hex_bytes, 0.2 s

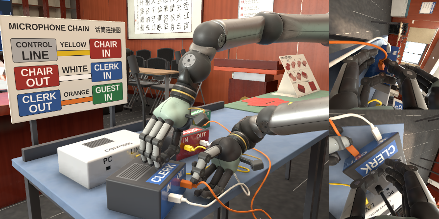R -19 259 621, -38 87 -31, -64 -49 -59, 3, tips 0 -11 145, 23 10 147, 0 10 147, -23 10 147. L 73 305 611, -69 31 -66, -23 -95 -22, 20, tips 0 8 144, 23 -23 147, 0 -30 147, -23 19 112. Base. Camera 1135, 0 22 97, 100 0 0

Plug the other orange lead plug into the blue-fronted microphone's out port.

800800800800800800DFE8008017F4800800800800800800800800800808800803800800800D8A800800800800800800800800800800800800800800800
